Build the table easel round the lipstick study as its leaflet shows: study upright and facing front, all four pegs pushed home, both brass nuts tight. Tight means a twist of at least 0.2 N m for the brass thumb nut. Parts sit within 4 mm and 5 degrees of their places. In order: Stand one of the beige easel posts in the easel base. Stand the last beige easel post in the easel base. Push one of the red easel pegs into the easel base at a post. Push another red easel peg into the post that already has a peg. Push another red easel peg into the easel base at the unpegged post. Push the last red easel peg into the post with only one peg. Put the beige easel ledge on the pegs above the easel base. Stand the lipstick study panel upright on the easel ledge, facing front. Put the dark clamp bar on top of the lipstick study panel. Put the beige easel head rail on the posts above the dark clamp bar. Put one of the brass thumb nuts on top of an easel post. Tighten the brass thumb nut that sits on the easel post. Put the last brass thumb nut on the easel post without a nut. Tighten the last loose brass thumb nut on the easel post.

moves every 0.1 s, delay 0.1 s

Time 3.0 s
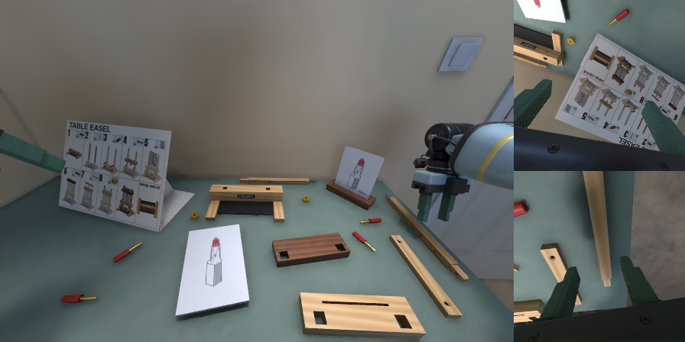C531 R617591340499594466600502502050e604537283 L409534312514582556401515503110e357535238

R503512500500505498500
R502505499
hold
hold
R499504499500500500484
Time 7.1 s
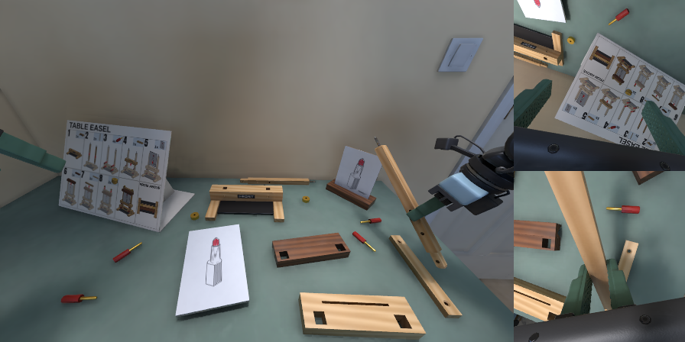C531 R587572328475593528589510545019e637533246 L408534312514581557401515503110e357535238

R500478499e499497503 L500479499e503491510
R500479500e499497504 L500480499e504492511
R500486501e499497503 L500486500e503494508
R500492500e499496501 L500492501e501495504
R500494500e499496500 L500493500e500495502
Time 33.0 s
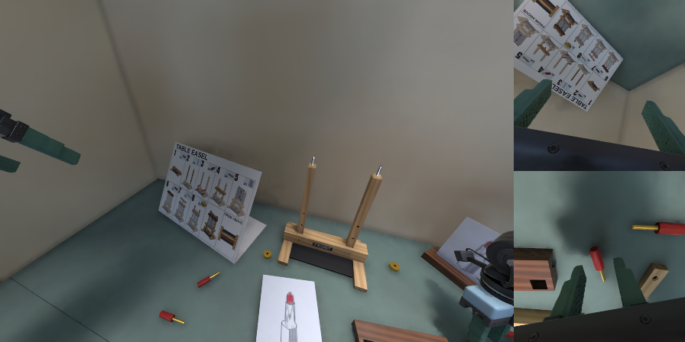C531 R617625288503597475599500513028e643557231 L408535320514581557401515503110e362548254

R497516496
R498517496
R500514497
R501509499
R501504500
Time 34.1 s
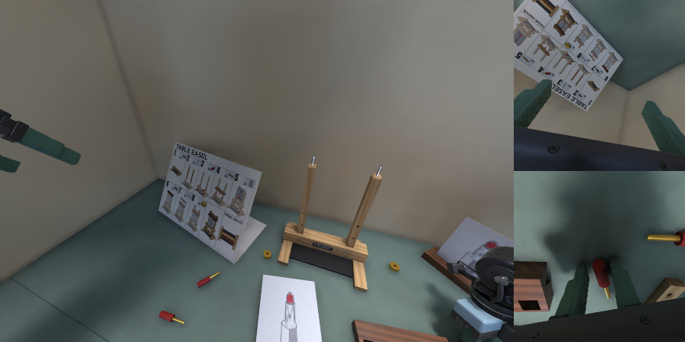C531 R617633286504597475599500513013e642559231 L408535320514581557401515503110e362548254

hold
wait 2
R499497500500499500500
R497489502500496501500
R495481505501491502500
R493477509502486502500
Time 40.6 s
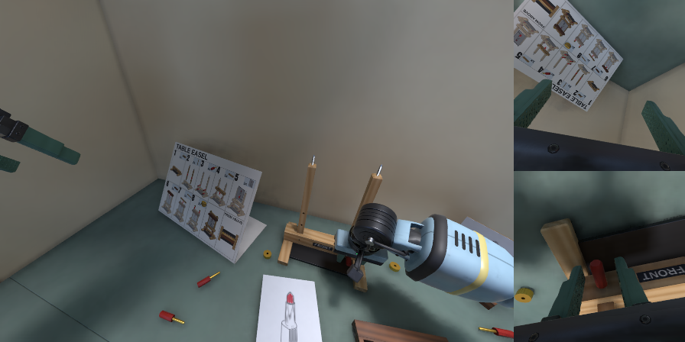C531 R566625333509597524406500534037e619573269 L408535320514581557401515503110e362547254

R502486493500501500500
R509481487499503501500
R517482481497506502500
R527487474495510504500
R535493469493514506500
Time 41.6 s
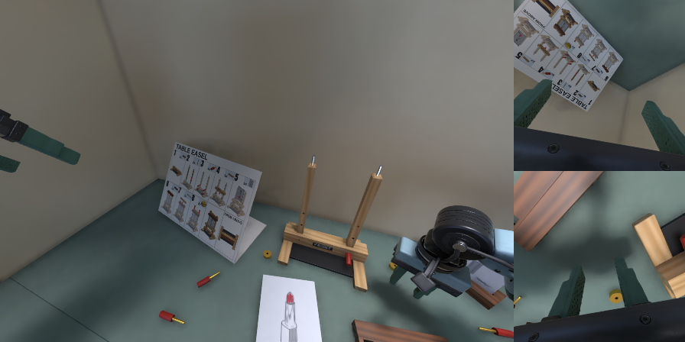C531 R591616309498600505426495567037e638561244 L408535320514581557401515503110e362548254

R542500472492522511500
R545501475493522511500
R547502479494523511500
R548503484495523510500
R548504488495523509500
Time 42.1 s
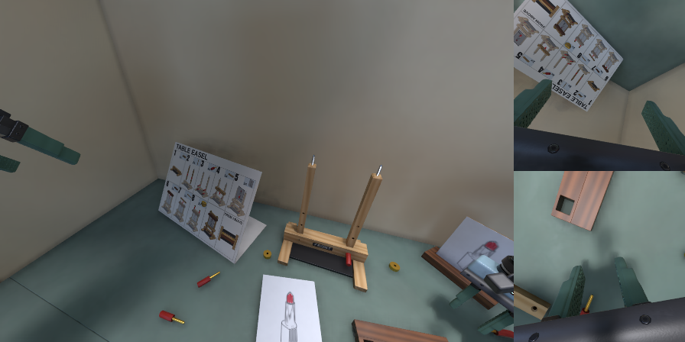C531 R618617294474597496467495594037e645546221 L408535320514581557401515503110e362548254

R549505493496523509500
R549505498497522508500
R542506502498519506500
R531508505499516504500
R519510505499511502500
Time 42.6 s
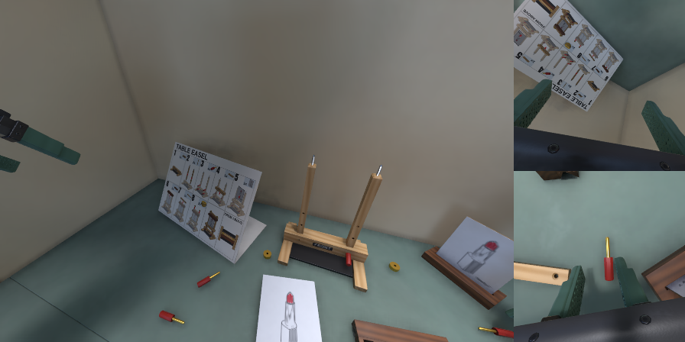C531 R643620292460591504508499600037e645545220 L408535320514581557401515503110e362547254

R510511504500506501500
R503508503500503501500
hold
R500500500
hold
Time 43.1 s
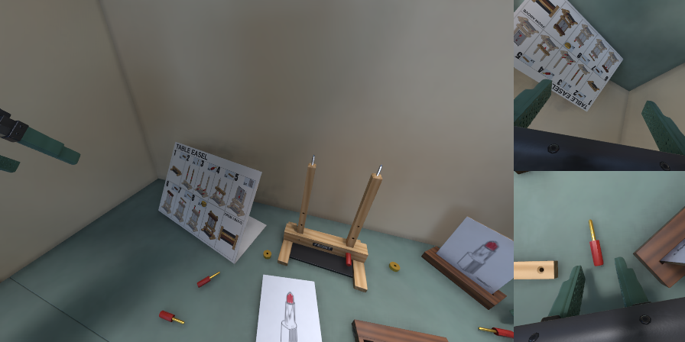C531 R647624294458590507517500599037e645548222 L408535320514581557401515503110e362547254

R500500500500500499490
R498504500
R495510499
R493515499500501500500
R492517500
R493515500
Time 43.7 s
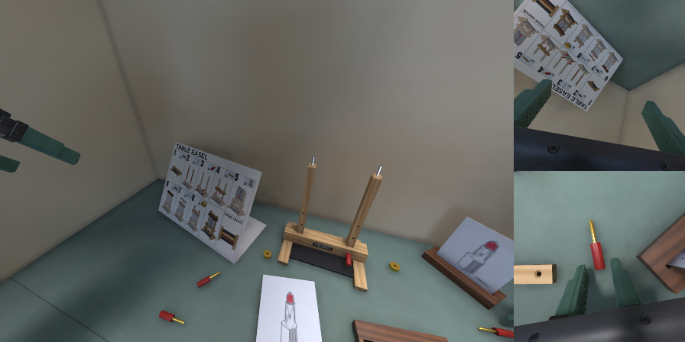C531 R644628293459591507518500598027e645549222 L408535320514581557401515503110e362547254

R495512500
R497507500
hold
hold
R500500500500500500472
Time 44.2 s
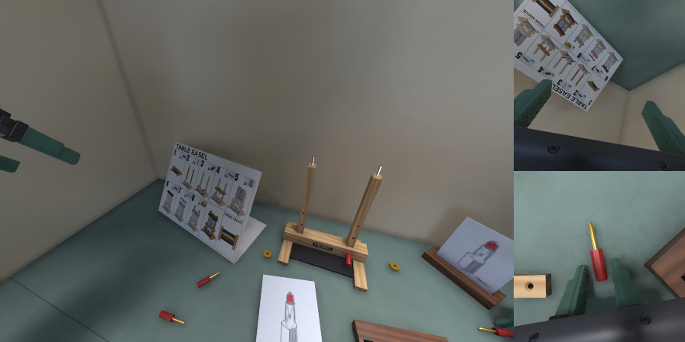C531 R642633293459591507518500598027e645550223 L408535320514581557401515503110e362547254

hold
hold
hold
R500499500
R497493499499501501500
R493485499497503501500
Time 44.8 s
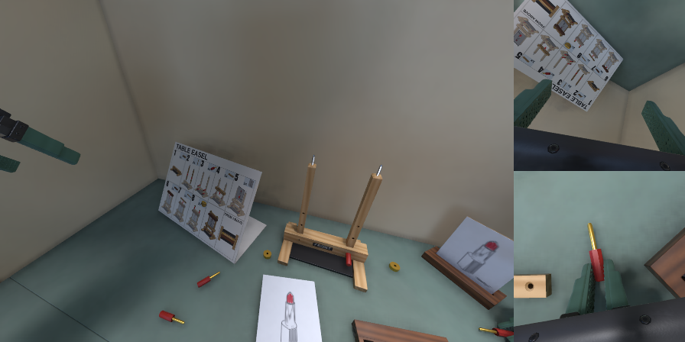C531 R642632293458591507518500598012e645549222 L408535320514581557401515503110e362547254

R485479497493506501500
R475477495490509501500
R465478495486513501500
R457480497483517500500
R454484500483520499500
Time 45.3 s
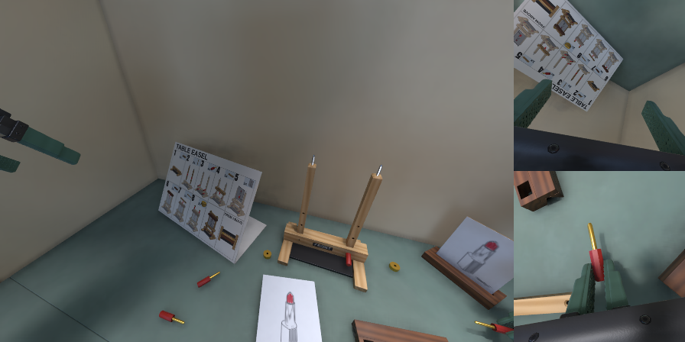C531 R629621291458591498535519592012e645546220 L408535320514581557401515503110e362548254

R454487503484522497500
R453489507487523496500
R453490511489524494500
R453492516492526494500
R454494520496527493500e496512522
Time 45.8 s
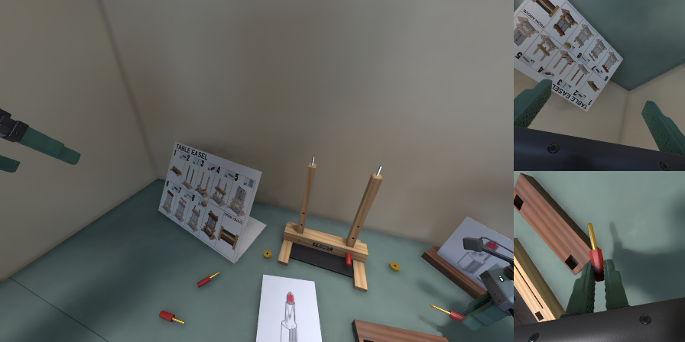C531 R603614295463592492571534561012e644552227 L408535320514581557401515503110e362547254

R458496523499528494500
R462497525502529495500
R464499523505530496500
R465498523508530498500
R466497524510529501500
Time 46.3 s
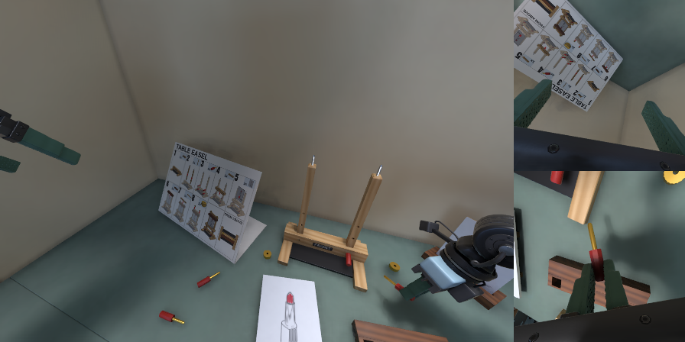C531 R581613307473596513596525516012e640559239 L408535320514581557401515503110e362548254

R469496524511528503500
R472495522512527504500
R475494521513524505500
R481495520511518505500
R489497519508513504500
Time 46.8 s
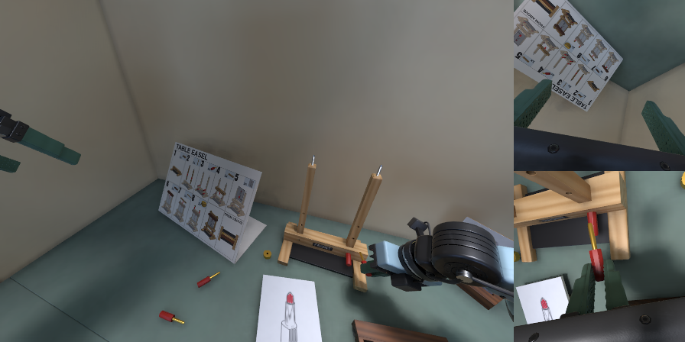C531 R566610319480589542592531477012e636565247 L408535320514581557401515503110e362548254

R496498517505507503500
R500499514502503501500e497500507
R501499508
hold
R500500500
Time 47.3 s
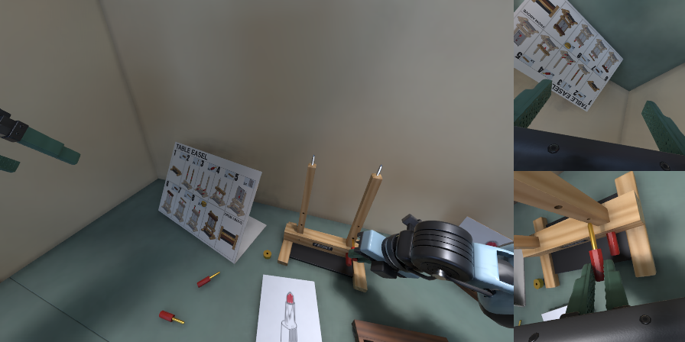C531 R563609327483584551587537468012e633568251 L408535319514581557401515503110e362547254

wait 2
R501501500
R502501501
R502501503
R502501504
R502500505
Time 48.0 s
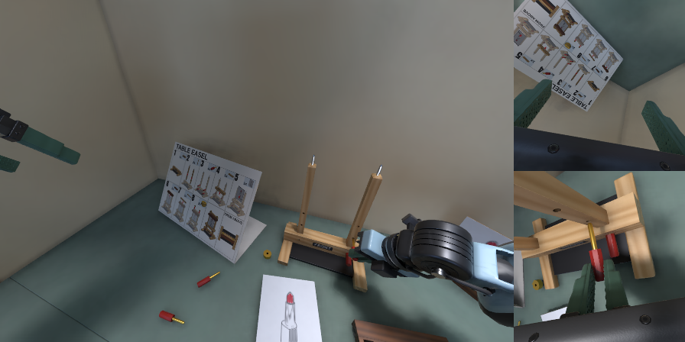C531 R564609328483584551587537469012e633568251 L408535320514581557401515503110e362547254

R502499505
R502500506
R502500506
R502500505
R501500505
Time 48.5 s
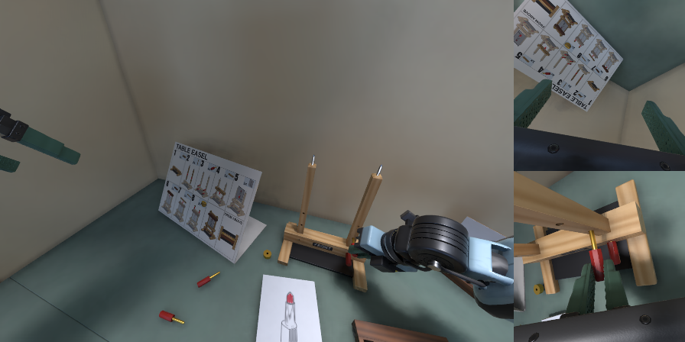C531 R565609331483584551587537468012e633568252 L408535320514581557401515503110e362547254

R502500505
R502501505
R502501505
R502500505
R502500505
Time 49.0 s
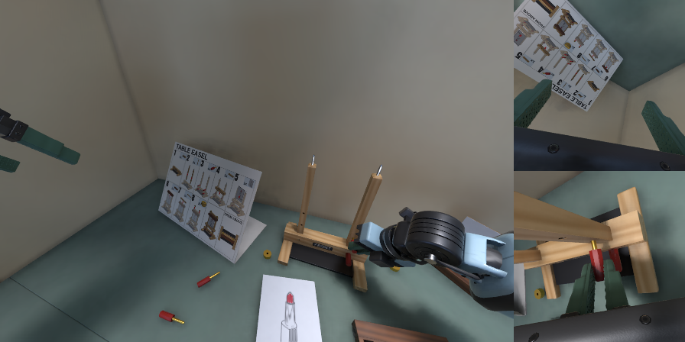C531 R566609333483584551587537469012e632568253 L408535320514581557401515503110e362547254

R502501505
R502501505
R501501504
hold
R501501501
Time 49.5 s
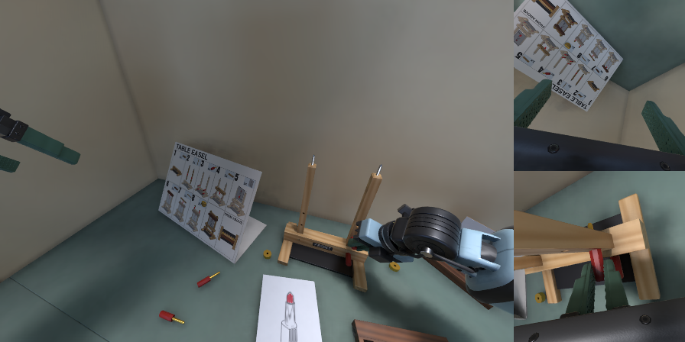C531 R567609336482584551587537469012e632569254 L408535320514581557401515503110e362547254

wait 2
R501501501500501500517 L500500500500500500460
L500500500500500500460
R501501501500500500500 L500500501500500500460
L500500500500500500460
R500500500 L500500500500500500464
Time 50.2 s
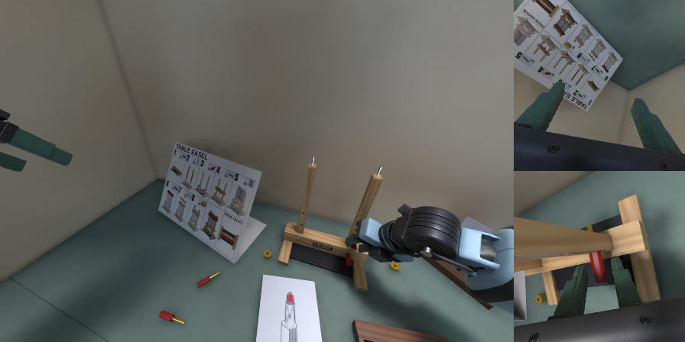C531 R567610336482584551587537468029e632569254 L408534320514581557401515503067e362547254

hold
hold
hold
R501496497 L504507500500502501500e498499496
R503489493 L512520500500506503500e495499490
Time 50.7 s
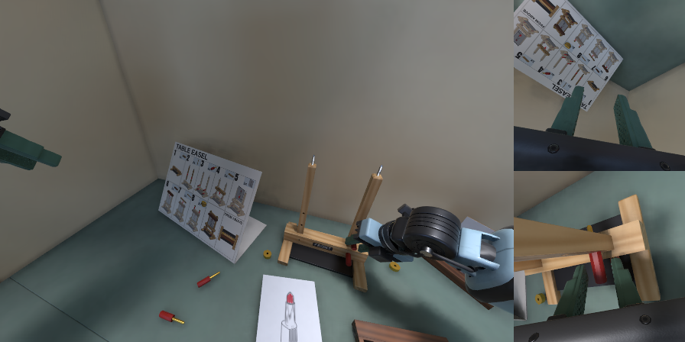C531 R567609336482584551587537468029e632568254 L408535320514581557401515504038e362547253

R508481489498499499500 L519532501500510505500
R512474485495497497500 L523540502499512506500
R519469484492495496500 L526546503499514506500
R526465484489493496500 L528551502499515506500
R534463485486491496500 L528552502499516506500
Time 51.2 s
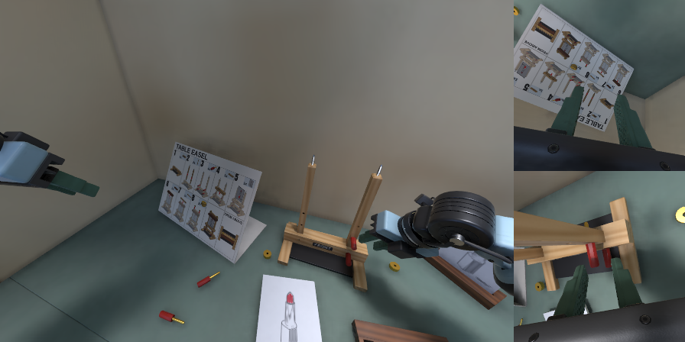C531 R574596328484589543590531470029e636560250 L420556321517583552403504525038e361554252

R540463486484490498500 L527552502498517505500
R543466487483488501500 L528553501497517505500
R544473487484487504500 L529554499497517504500
R540482489487488507500 L529553497498517503500
R534489493490489509500 L529552495498517503500
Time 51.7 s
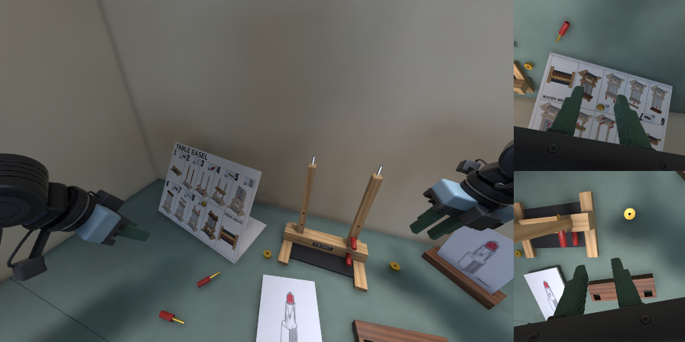C531 R596579321477596512595525483029e638553248 L436585321525588542416498554038e365567255

R523494496494492507500 L528551495497518502500
R510498499 L527551496497517501500
R501500500499499500500 L525548497497515501500
L523541498498513501500
L518533501499509500500
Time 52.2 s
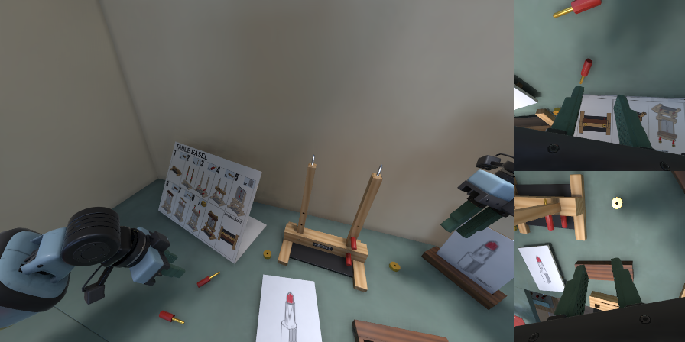C531 R604576319468595502594532490029e638552249 L451613319533590528437499578038e373580259

L513526502499505500500
R500500500 L508517501499503500500
hold
L500501500
hold
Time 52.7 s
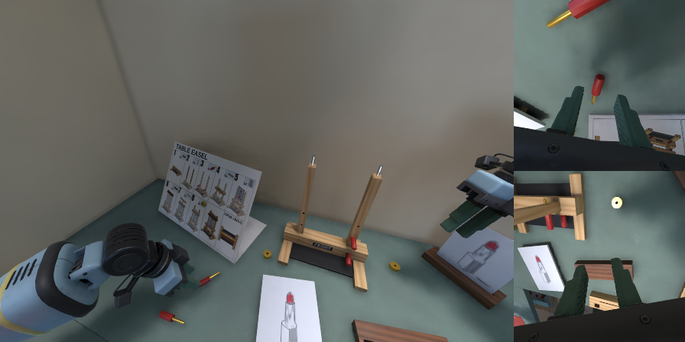C531 R604576319468595502594532490029e638552249 L456623319535591524444500583038e376583260

hold
L502505501500500500490
L505512502
L507517504
L508519505
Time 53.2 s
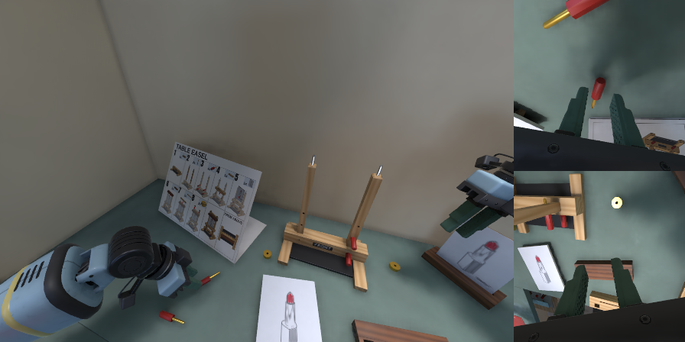C531 R604576319468595502594532490029e638552249 L458627320535591524444500583028e378586260

L506516504
L504512502
L502507501
hold
hold
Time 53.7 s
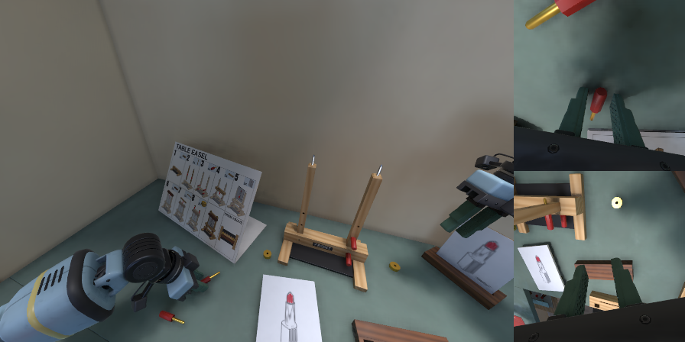C531 R604576320468595502594532490029e638552249 L460632322535591524444500583028e381588261

hold
L500502500500500500472
hold
hold
L500502501
hold
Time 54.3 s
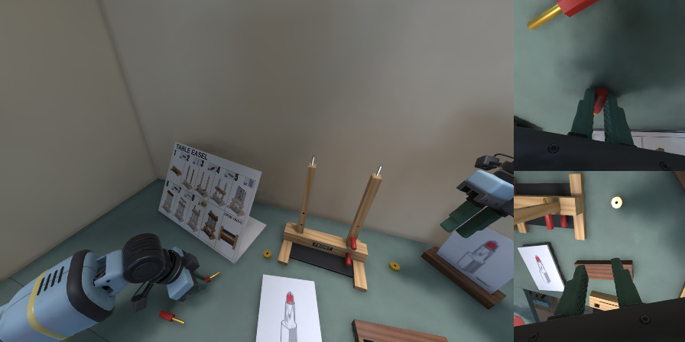C531 R604576319468595502594532490029e638552249 L460632321535591524444500583013e380588261

hold
L503497501500499500500
L507489500500498499500
L517481499499496496500
L529477498497493494500e513500514
L540477500496490492500
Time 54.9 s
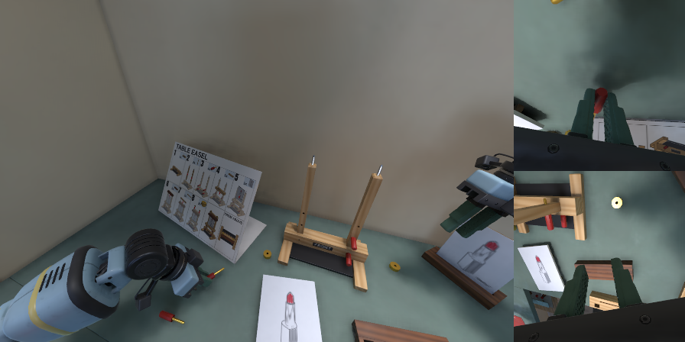C531 R604576319468595502594532490029e638552249 L468625321538589524439505579013e384589264

L549479502496487491500
L555483503495485490500
L559487504494484490500
L560492508493484491500
L560497513492484492500
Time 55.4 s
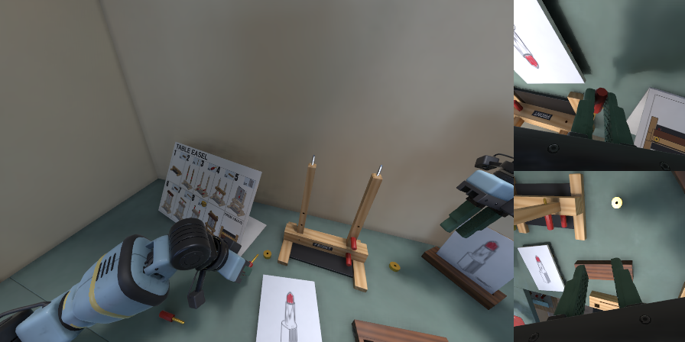C531 R604576319468595502594532490029e638552249 L498617324546585527422525557013e407595276

L558503516493484493500
L553510516494486495500e551503510
L543513516495489497500
L531514517497492498500
L520512516498495499500
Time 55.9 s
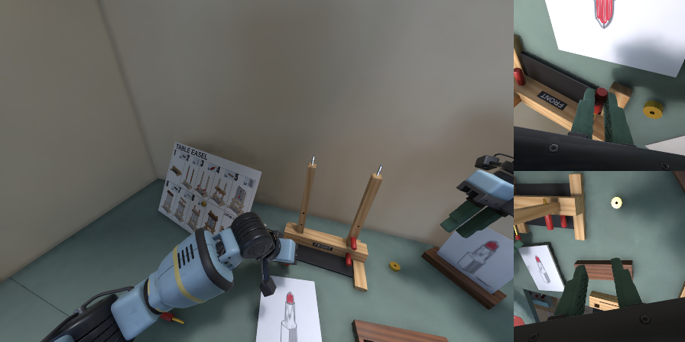C531 R604576319468595502594532490029e638552249 L524622332547584528413537534013e434597281

L511507514
L505503510
L501501505
hold
hold
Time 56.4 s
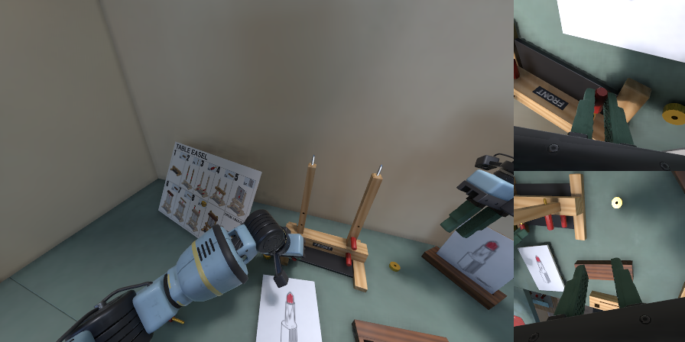C531 R604576319468595502594532490029e638552249 L527624337546584528413537532013e438595282

hold
L501500500
hold
L502500502
L502500504
L502500505
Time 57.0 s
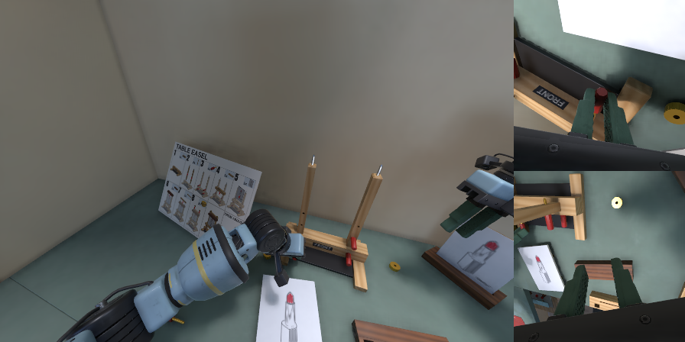C531 R604576319468595502594532490029e638552249 L528624337546584528413537532013e439595282

L502500505
L503500505
L502500506
L502500506
L502501506
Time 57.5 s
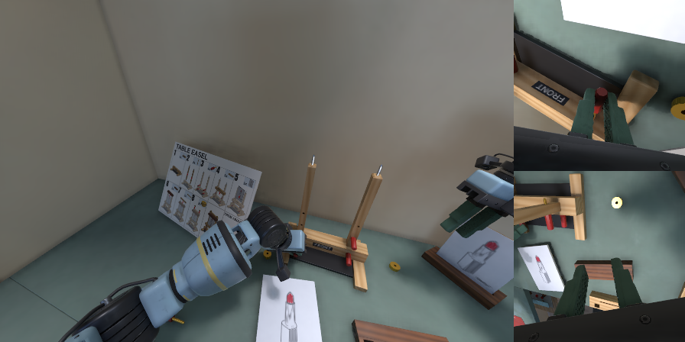C531 R604576319468595502594532490029e638552249 L529624340546584528413537532013e441594283

L502500505
L502501505
L502501506
L502501506
L502501505
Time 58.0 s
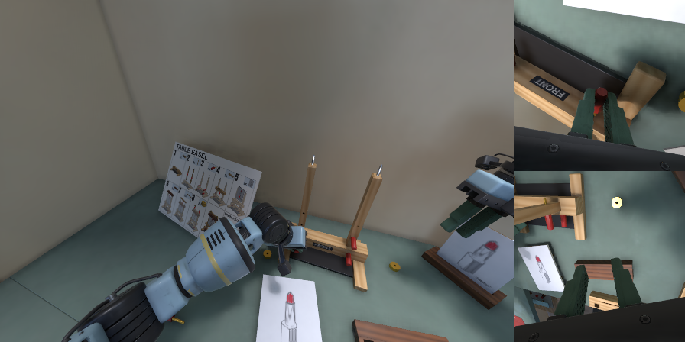C531 R604576319468595502594532490029e638552249 L530624344546584528413537532013e443592284

L502501505
L502501506
L502501506
L502501505
hold
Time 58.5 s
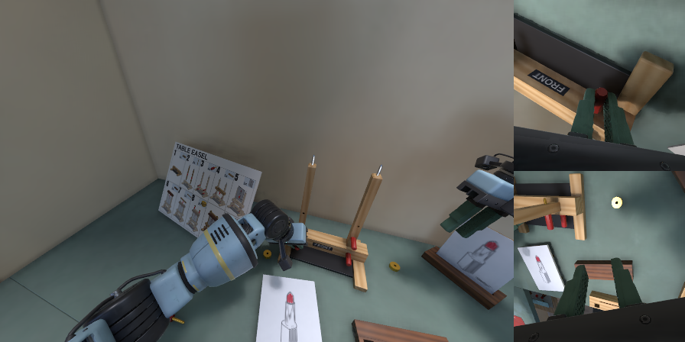C531 R604576319468595502594532490029e638552249 L531624346546584528413537532013e446590284

L500501500
hold
hold
hold
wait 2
L500501501500500500525
